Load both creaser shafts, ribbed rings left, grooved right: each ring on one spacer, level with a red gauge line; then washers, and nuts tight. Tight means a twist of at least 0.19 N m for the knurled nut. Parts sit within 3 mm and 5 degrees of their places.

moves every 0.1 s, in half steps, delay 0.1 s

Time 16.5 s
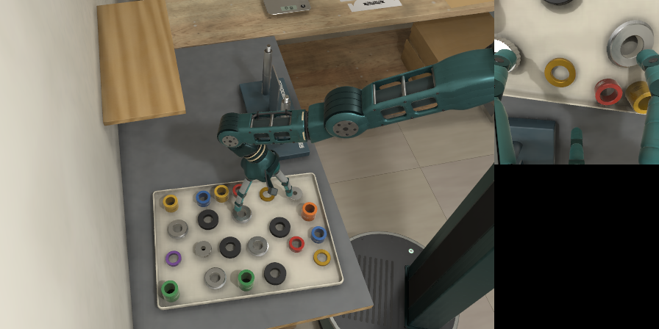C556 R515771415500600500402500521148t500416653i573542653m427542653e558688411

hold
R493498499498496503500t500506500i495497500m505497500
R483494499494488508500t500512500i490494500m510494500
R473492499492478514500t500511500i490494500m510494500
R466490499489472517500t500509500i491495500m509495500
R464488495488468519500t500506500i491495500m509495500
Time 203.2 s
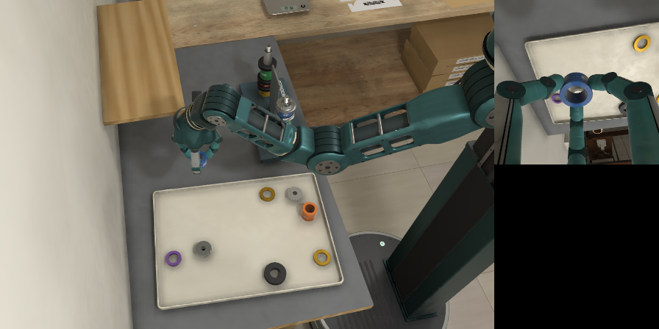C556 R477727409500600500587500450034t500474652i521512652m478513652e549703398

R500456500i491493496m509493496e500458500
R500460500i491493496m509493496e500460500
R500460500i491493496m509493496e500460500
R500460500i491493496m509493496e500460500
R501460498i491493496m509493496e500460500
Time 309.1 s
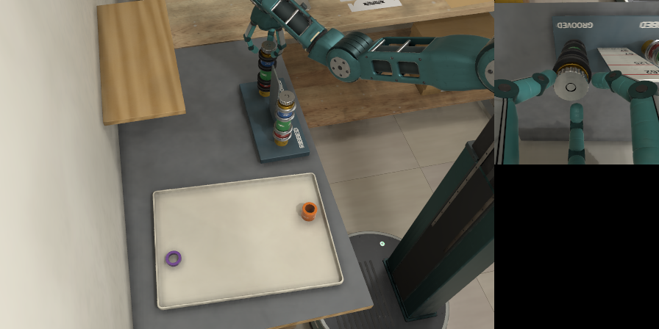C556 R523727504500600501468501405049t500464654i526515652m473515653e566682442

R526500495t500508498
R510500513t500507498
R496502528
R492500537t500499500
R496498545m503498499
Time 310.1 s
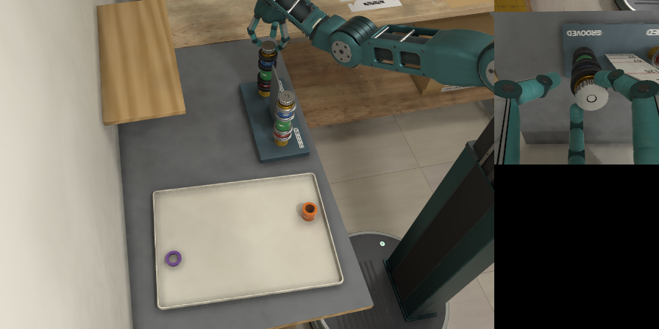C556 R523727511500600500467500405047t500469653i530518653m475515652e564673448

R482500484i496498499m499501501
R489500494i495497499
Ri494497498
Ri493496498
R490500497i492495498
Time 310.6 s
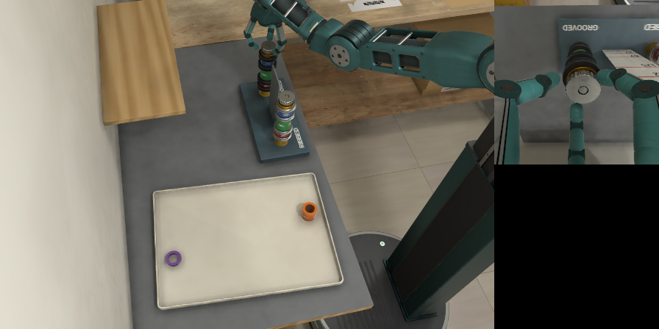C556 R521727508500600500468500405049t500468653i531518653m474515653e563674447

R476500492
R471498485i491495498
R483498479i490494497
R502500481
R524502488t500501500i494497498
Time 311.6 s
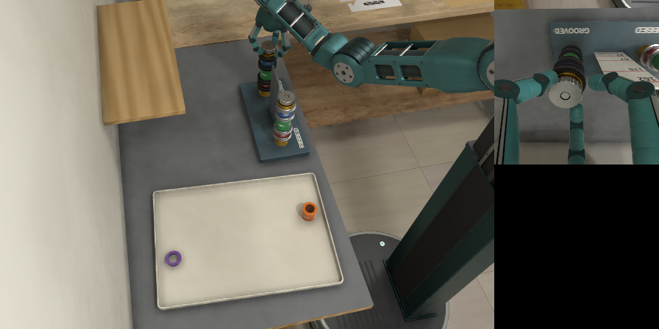C556 R524727504500600500468500405043t500468653i523513651m473516653e566681443

R487500517500442500500
R494502505500416500500
R503502500500406500500
R504498498502426501500
R504498498502464501500t500498500
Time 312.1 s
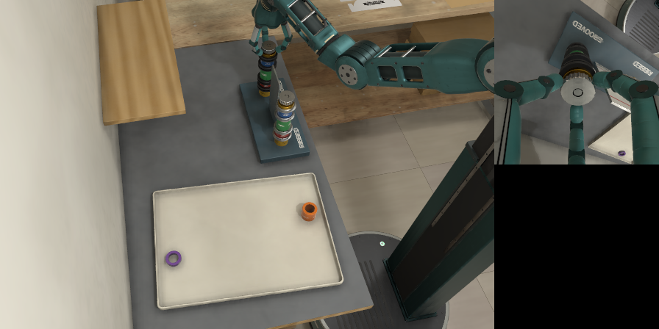C556 R522727507500600500532500405043t500472652i527516653m473516653e572687444

Rt500497501
hold
hold
Rt500499500
R503498500
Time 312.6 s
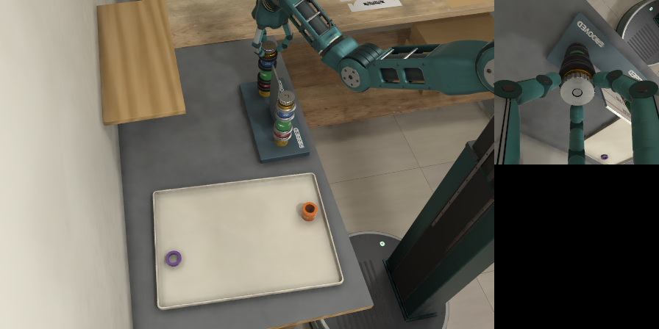C556 R522727507500600500536500407045t500469653i527516653m473516653e572687443

hold
hold
R500500500
hold
hold
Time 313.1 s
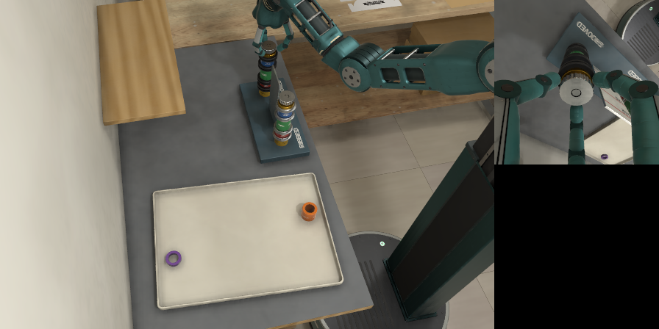C556 R522727507500600500536500407046t500469652i527516653m473516653e572687444

R501500498t500505500i495497500m505497500
Rt500511500i491495500
Rt500505500i496497500m505497500
Rt500501500m501499500
Rt500509496i489494495m512493495
Rt500518492i479488489m521488489
Rt500524489i473484484m527484484
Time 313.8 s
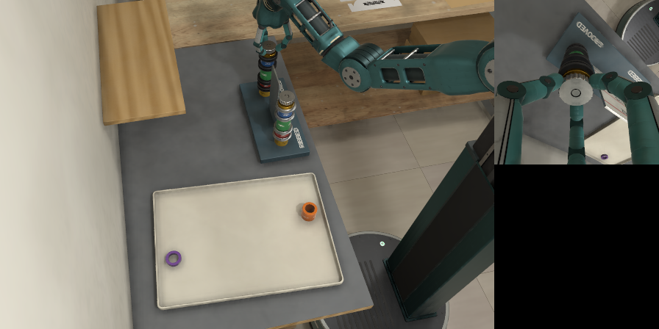C556 R523727506500600500536500407035t500473653i522513652m478513652e572688443

Rt500523489
hold
Rt500522490
R501498498500518500500
R501498498500550500500
R501498498500574500500
R501498498500582500500
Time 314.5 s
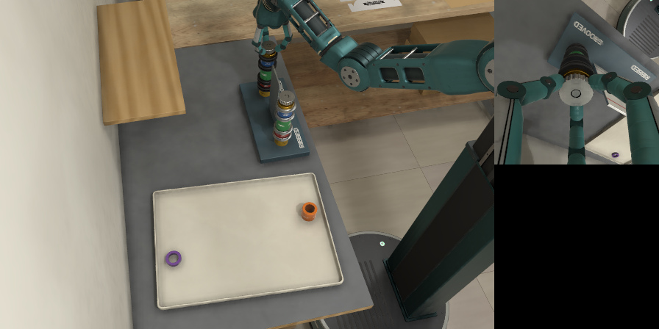C556 R523727506500600500513500401034t500474652i522512652m478513652e569685443

R500498500500566500500
hold
R501498498500510500500
hold
hold
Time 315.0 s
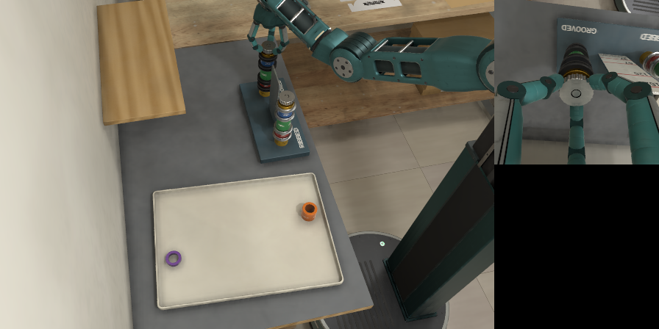C556 R523727507500600500478500402035t500474652i522513652m478513652e566680444

R501498498500514500500
R501498498500524500500
R501498498500520500500
hold
hold
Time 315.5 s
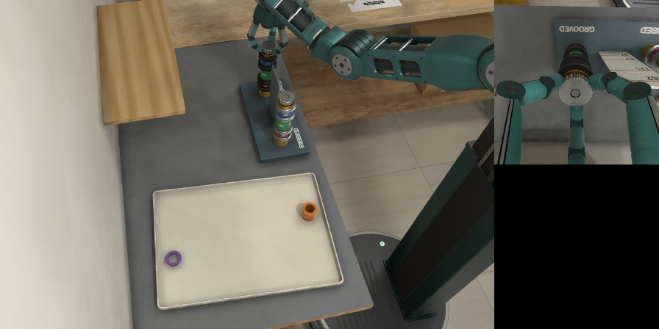C556 R523727506500600500470500405035t500473653i521512652m478513652e565679445

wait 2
R502496501t500518493i481488490m520488490
R502490501t500506498i493496497m507496497
R503474500t500499500i501500500m499500500
R505458496500502500500t500499500i501501500
R519458479500496500500t500499500i502501500m499500500
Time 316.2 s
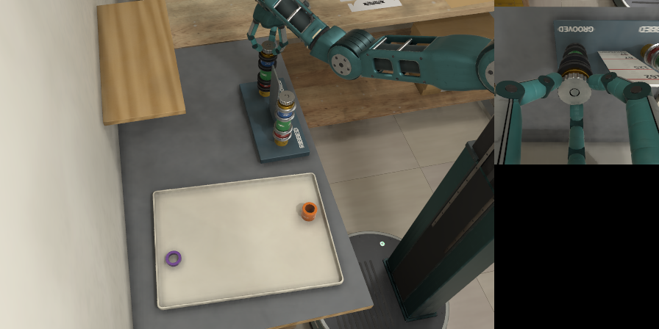C556 R523724506500600500468500405037t500471653i522513652m477513653e565678445

R537478455500490500500t500495500i506504500m495503500
R549486437500486500500t500490499i511506500m490506500
R558482426498482499500t500487499i513508500m487508500
R562476424498482499500
R561474431498484499500t500495500
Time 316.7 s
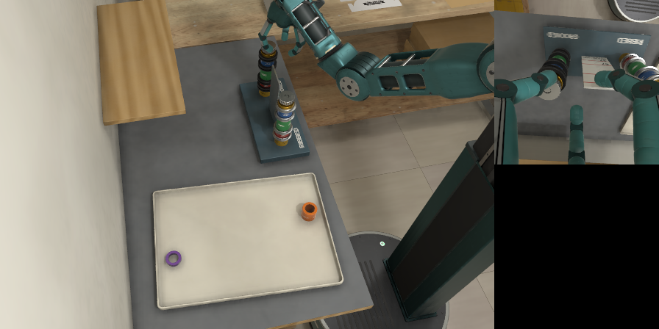C556 R534717493499600501479501402062t500459652i533519652m466519653e573695436

R551478444497486498500
R535484459497490498500
R517492478497494498500
R505498491
hold
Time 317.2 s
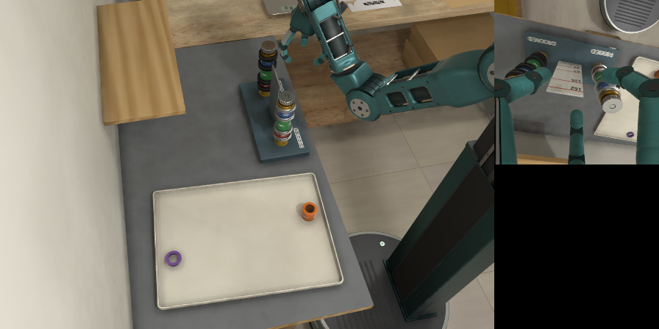C556 R544712482499600500488500401069t500457652i537521652m463522653e577700432

hold
hold
hold
hold
hold
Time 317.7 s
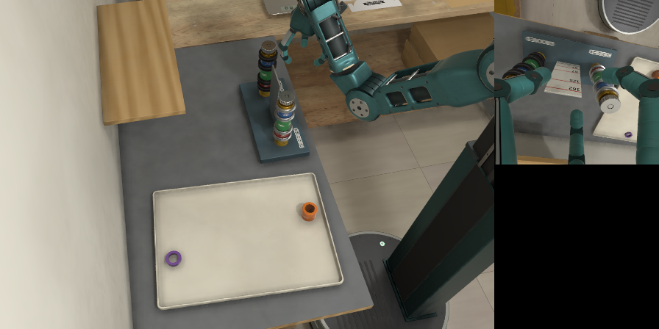C556 R544712481500600500488500401069t500457652i537521652m463522653e577700432

hold
hold
hold
hold
hold
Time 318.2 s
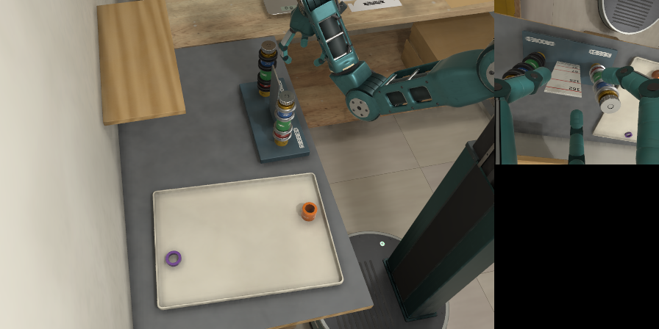C556 R544712481500600500488500401069t500457652i537521652m463522653e577700432

hold
hold
hold
hold
hold
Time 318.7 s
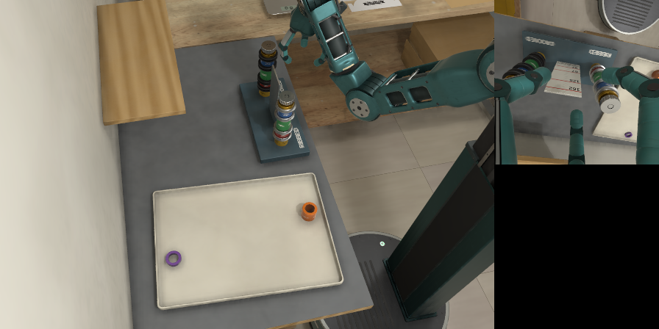C556 R544712481500600500488500401069t500457652i537521652m463522653e577700432

done
